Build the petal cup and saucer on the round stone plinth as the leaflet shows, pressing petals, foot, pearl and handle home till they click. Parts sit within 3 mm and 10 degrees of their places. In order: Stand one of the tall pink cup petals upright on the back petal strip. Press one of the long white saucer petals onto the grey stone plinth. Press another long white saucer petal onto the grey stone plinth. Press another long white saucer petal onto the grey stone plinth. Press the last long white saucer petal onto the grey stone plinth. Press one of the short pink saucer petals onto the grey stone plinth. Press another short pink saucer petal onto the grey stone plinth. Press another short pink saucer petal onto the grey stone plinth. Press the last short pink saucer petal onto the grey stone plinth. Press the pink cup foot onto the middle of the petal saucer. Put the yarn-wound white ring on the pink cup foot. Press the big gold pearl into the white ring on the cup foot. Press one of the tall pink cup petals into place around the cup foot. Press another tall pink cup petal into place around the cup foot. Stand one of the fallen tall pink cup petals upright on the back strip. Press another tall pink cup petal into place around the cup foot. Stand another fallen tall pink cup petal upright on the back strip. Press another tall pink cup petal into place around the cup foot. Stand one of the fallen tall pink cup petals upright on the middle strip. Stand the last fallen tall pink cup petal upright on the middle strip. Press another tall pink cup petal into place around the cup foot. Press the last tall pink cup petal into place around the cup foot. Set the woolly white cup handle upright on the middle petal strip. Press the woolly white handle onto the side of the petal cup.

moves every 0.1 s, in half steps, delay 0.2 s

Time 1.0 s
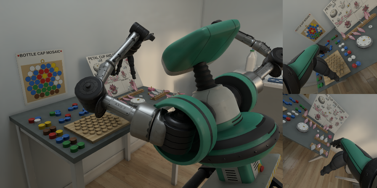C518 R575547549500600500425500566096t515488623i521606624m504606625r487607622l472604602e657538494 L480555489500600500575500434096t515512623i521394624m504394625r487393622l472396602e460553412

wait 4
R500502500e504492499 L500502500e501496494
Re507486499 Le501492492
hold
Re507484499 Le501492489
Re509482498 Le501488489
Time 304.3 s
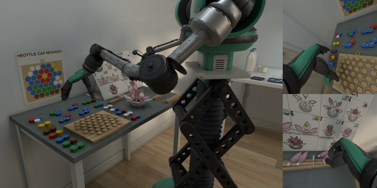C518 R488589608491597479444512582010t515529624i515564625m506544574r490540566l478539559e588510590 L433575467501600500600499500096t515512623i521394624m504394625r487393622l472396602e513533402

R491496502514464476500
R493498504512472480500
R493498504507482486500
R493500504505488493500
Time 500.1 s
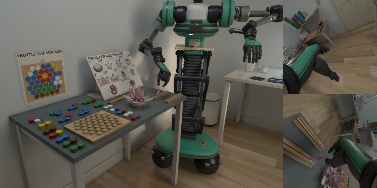C518 R530589569469591472581510442010t515529625i515565626m507544574r490540566l479539559e507545676 L648547545498599487519514597096t515512623i521394624m504394625r487393622l472396602e723481622

R495520509500498500500
R492530512
R490534510500498500500
R490534510
R491528508
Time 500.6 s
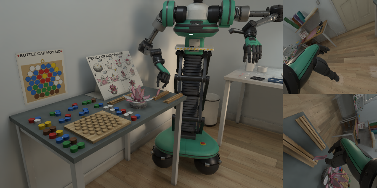C518 R529594571469591472581510443010t515529625i515565626m507544574r490540566l479539559e507544678 L648547545498599487519514597096t515512623i521394624m504394625r487393622l472396602e723481622

R492522506
R494514505
R497508503
hold
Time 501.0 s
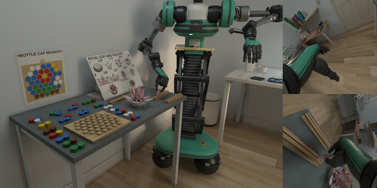C518 R527599572469591472582510443010t515529625i515565626m507544574r490540566l479539559e507544679 L648547545498599487519514597096t515512623i521394624m504394625r487393622l472396602e723481622

hold
Rt500504500i500496500
Rt500506500i500494500
Rt500506500
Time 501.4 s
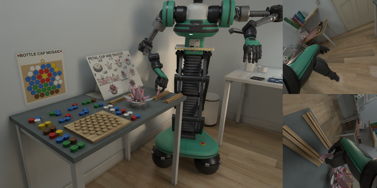C518 R527599572469591472581510443010t515530625i515564626m507544574r490540566l479539559e507544679 L648547545498599487519514597096t515512623i521394624m504394625r487393622l472396602e723481622

Rt500506500i501494500
Rt500505500i501494500
Rt500505500i501494500
Rt500506500i501494500
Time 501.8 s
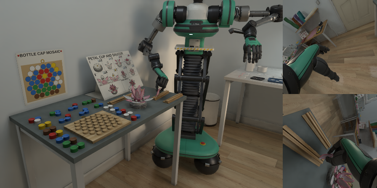C518 R527599572469591472581510443000t515538625i516556626m507544574r490540566l479539559e507544679 L648547545498599487519514597096t515512623i521394624m504394625r487393622l472396602e723481622

Rt500502499i500497499
Rt500503498i500496498m500500499r500500499l500501499
R500494500m500500498r500500498
R500486500t501504499m500500497l500501498
